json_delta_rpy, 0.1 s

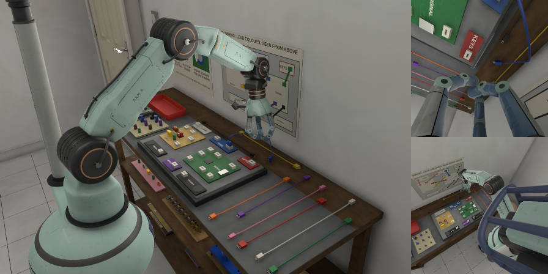R 590 36 133, -3 -15 -99, 100 -3 -2, 14, tips 0 -11 138, -12 -7 123, -17 10 147. Base. Camera -118 -802 758, 43 76 -49, 84 -53 -8

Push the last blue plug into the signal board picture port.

{"arm": {"position": {"x": 13.1, "y": 2.3, "z": -9.9}, "rotation": {"roll": 1.5, "pitch": -0.5, "yaw": -6.3}, "grip": 0.09}}
